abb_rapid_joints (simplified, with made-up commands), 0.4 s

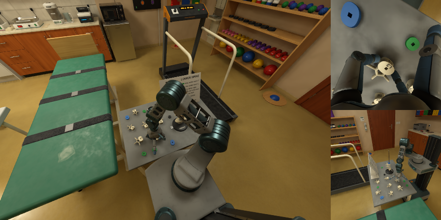R joints 65 -105 49 114 0 16 -29, 388 69 22, 0 0 -100, 36 93 0, 48, tips 0 -34 157, 124 0 138, 0 34 157, -124 0 138. Torso joints 594. Base. Head -22 52. Camera 10 135 859, 58 -23 -78, -37 -93 0
MoveAbsJ [64.7,-104.9,49.5,114.2,-0.2,16.3,-28.7], v10, fine, tool0;
g_MoveTo 48.4;
Set_thumb [0.0,-33.9,157.1];
Set_index [123.9,0.0,138.2];
Set_middle [0.0,33.5,157.1];
Set_ring [-123.9,0.0,138.3];
Set_torso [593.6];
Set_base [0.0,0.0,0.0];
Set_head [-21.8,51.5];

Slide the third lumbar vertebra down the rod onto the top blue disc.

g_MoveTo 28.5;
Set_thumb [0.0,-25.8,154.4];
Set_index [121.4,0.0,140.7];
Set_middle [0.0,21.4,153.1];
Set_ring [-121.4,0.0,140.8];
